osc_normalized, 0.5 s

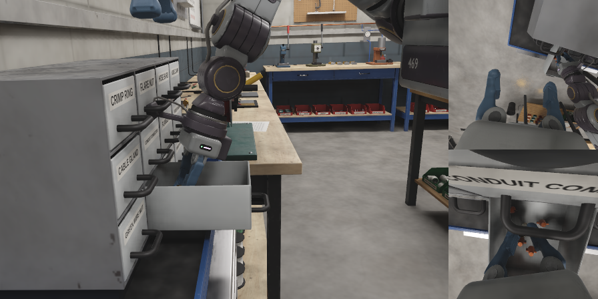R 440 -19 45, 35 13 -93, 35 -94 0, 12. L 426 161 294, 0 0 -100, 0 -100 0, 72. Camera 348 549 261, 4 -96 -26, -100 -4 -3

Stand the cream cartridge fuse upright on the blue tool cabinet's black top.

[-0.105, -0.008, 0.224, 0.000, 0.000, 0.000, 1.00, 0.000, 0.000, 0.000, 0.000, 0.000, 0.000, -1.00]
